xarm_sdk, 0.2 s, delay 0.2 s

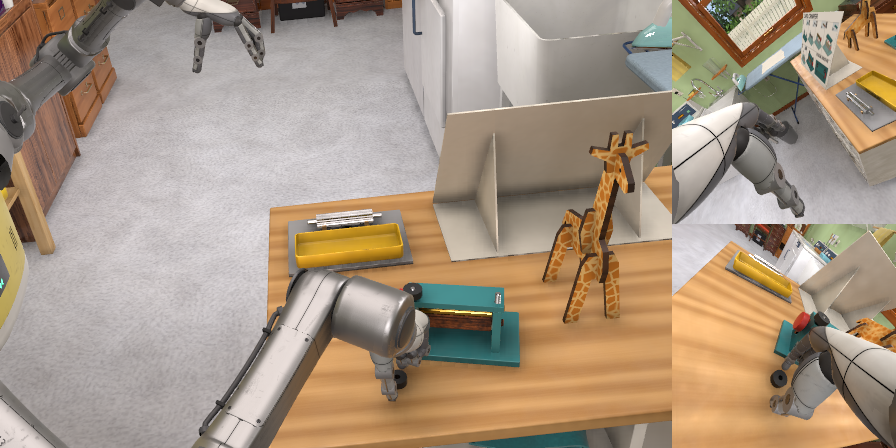R 656 -205 25, 0 0 -100, 50 87 0, 27, tips 14 21 134, 17 82 135, 6 47 80, -11 44 71. L 490 464 266, 0 0 -100, -100 0 0, 104, tips 9 10 133, 25 -112 135, 6 -113 135, -11 -113 131. Camera 510 -903 758, 10 83 -55, 98 -17 -8
right.set_servo_cartesian([656.2, -205.3, 24.8, 179.9, 0.1, 149.9])
right.set_gripper_position(223)
right.move_thumb(13.7, 20.8, 133.6)
right.move_index(16.7, 81.8, 135.4)
right.move_middle(6.5, 46.7, 80.1)
right.move_ring(-10.7, 43.5, 71.0)
left.set_servo_cartesian([490.2, 463.5, 266.1, 179.9, -0.1, -90.0])
left.set_gripper_position(850)
left.move_thumb(8.8, 9.9, 133.1)
left.move_index(24.9, -112.5, 134.8)
left.move_middle(6.5, -112.6, 135.3)
left.move_ring(-11.4, -113.3, 131.3)

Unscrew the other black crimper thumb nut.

right.set_servo_cartesian([658.0, -204.3, 71.2, 179.9, 0.1, 149.9])
right.set_gripper_position(227)
right.move_thumb(14.0, 20.5, 133.6)
right.move_index(16.7, 81.5, 135.3)
right.move_middle(6.5, 46.7, 80.3)
right.move_ring(-10.7, 43.6, 71.1)
left.set_servo_cartesian([490.2, 463.6, 266.0, 179.8, -0.2, -90.0])
